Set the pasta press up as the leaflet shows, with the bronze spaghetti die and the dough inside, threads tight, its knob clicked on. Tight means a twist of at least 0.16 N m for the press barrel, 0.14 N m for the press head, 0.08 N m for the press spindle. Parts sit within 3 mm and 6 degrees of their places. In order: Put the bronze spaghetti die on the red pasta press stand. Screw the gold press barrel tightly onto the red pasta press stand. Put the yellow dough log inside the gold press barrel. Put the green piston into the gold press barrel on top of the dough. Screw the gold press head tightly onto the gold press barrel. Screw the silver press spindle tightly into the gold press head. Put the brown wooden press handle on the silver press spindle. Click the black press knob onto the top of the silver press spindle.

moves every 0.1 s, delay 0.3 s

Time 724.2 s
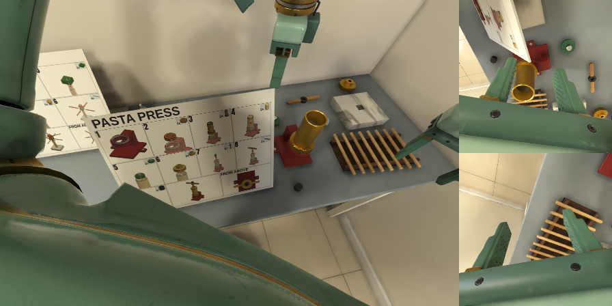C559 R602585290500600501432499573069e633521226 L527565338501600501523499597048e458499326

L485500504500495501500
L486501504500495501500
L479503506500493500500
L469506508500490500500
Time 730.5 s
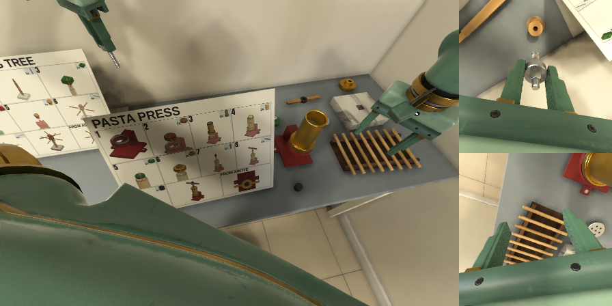C559 R589589309500600501432499573069e624522247 L425563366500600501419500558027e387525306

hold
hold
hold
L500499499 B500498502
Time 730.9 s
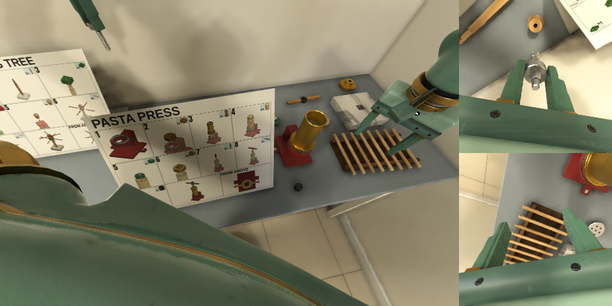C559 R589589309500600501432499573069e624522247 L425553366500600500419500558027e389521307

B501493509
B502487518
B504480527
B505473537
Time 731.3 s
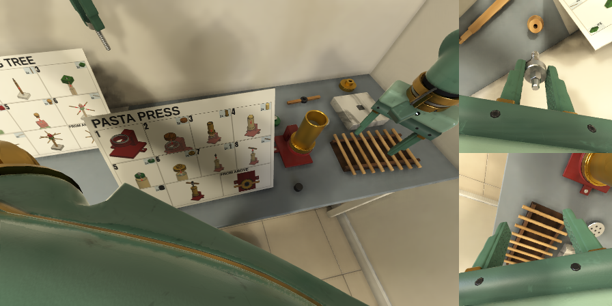C559 R589589309500600501432499573069e624522247 L425553366500600500419500558027e390521307

R501500500 B506466546
B508460553
B509456559
B510451567
